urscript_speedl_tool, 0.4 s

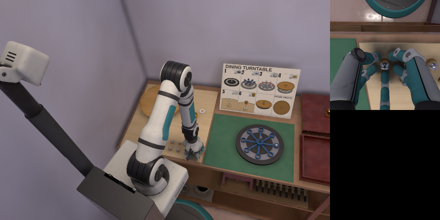R -53 1329 723, 0 100 0, -33 0 94, 35, tips 0 -25 146, 24 -8 147, 15 21 147, -15 20 147, -24 -8 147. Base. Camera 1352, -13 78 62, 99 17 0

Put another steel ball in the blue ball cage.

speedl(in_tool([-0.001, 0.001, 0.007, 0.00, 0.01, 0.00]), a=5)
rq_move(206)
set_thumb([0.000, 0.008, 0.000])
set_index([-0.007, 0.005, 0.000])
set_middle([-0.007, -0.007, 0.000])
set_ring([0.005, -0.007, 0.000])
set_little([0.011, 0.004, 0.002])
set_base([0.000, 0.000, 0.000])
